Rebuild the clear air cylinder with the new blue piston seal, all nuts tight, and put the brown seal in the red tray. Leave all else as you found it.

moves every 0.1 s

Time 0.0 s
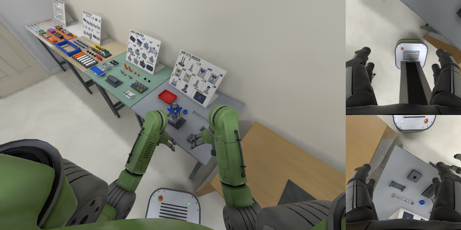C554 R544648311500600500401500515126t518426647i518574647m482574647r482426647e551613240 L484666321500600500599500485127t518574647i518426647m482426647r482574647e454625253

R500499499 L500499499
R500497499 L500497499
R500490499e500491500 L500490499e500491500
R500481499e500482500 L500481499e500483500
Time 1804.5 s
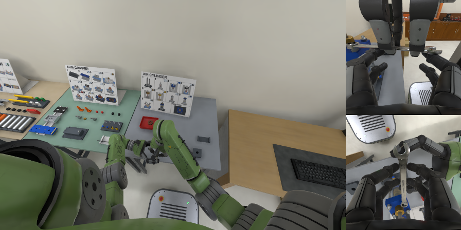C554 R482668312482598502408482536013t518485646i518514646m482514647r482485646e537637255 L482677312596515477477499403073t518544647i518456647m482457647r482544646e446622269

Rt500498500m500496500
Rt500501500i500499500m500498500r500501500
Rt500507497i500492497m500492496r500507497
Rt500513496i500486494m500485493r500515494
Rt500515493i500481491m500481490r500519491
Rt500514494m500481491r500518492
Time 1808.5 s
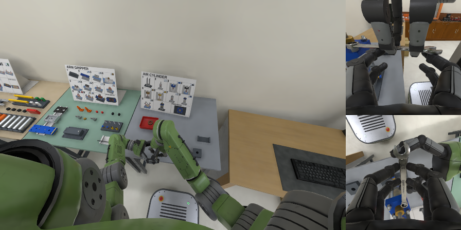C554 R482668312482598502408482536009t518487647i518513647m482512646r482488646e537637255 L482677312596515477477499403072t518544647i518456647m482457647r482544646e446622269

Rt500524487i500467481m500468481r500531482
Rt500534478i500454466m500455466r500544467
Rt500536476i500452462m500453463r500546464
hold
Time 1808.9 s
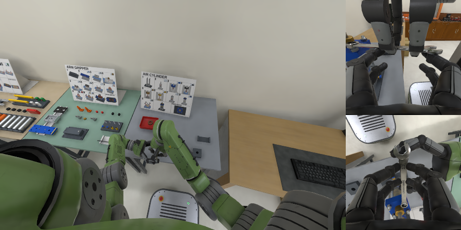C554 R482668312482598502408482536008t518489646i518513646m482511646r482489646e537637255 L482677312596515477477499403072t518544647i518456647m482457647r482544646e446622269

Ri500452462r500545465
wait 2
R501498499
R501497499
R501496499
R501495499
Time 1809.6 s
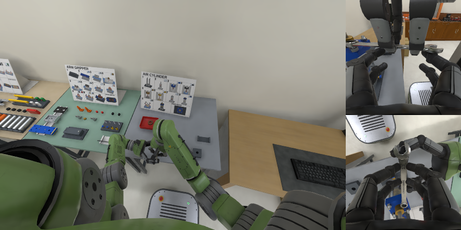C554 R482667312482598502408482536008t518489646i518513646m482511646r482489646e537637255 L482677312596515477477499403072t518544647i518456647m482457647r482544646e446622269

R501494499
R501493499
R501494499
R501495499
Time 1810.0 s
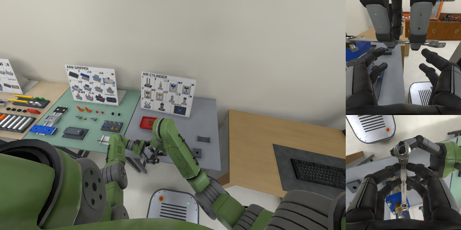C554 R482665312482598502408482536008t518489646i518513646m482511646r482489646e537636256 L482677312596515477477499403072t518544647i518456647m482457647r482544646e446622269

hold
hold
hold
L499499499501500501500
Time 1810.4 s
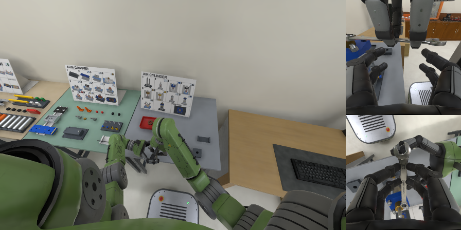C554 R482665312482598502408482536008t518489646i518513646m482511646r482489646e536636256 L482677312596516477477499403072t518544647i518456647m482457647r482544646e446622269

L497499500
L492499501500499502500
L489499501500499503500
L486498502501499503500
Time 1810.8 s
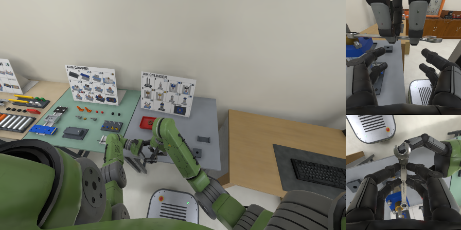C554 R482665312482598502408482536008t518489646i518513646m482511646r482489646e536636256 L478677313596519478478499403072t518544647i518456647m482457647r482544646e445621270

R501499498500499499500 L484498503501498503500
R502500498500498497500 L483497505501498504500
R502500498500497495500 L485497506501498504500
R503500498500496494500 L486496508501498503500
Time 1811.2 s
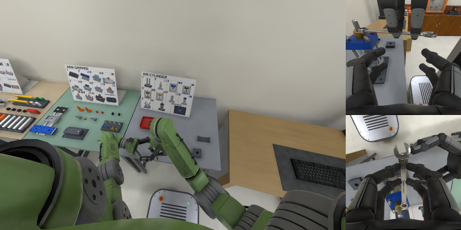C554 R482665312487599502407487533008t518489646i518513646m482511646r482489646e536635256 L471676316595524481481500402072t518544647i518456647m482457647r482544646e443619271

R503499497500495494500 L487494510500498502500
R503500497500495494500 L488493510500498502500
R503500498500495493500 L488494510501497503500
R504500498500495494500 L488494511501497503500
